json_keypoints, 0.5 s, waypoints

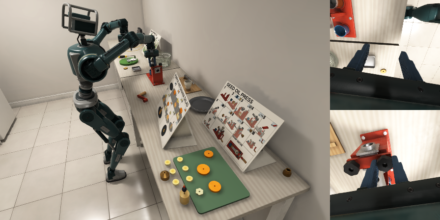R 512 25 178, 0 0 -100, -100 0 0, 28. L 344 186 290, 0 0 -100, -98 20 0, 62. Base. Camera 82 -1529 785, 26 79 -55, 94 -35 -5
{"right": {"points": [511.3, 24.9, 297.5, 535.5, 25.2, 177.6, 487.5, 25.1, 177.5]}, "left": {"points": [343.6, 186.1, 409.9, 303.7, 194.4, 289.8, 383.9, 178.3, 290.0]}, "base": [0.0, 0.0, 0.000]}

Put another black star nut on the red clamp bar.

{"right": {"points": [512.7, 24.2, 294.5, 533.8, 21.8, 174.5, 492.0, 27.9, 174.5]}, "left": {"points": [344.6, 186.1, 409.3, 304.6, 194.4, 289.2, 384.9, 178.2, 289.3]}, "base": [0.1, 0.0, 0.000]}
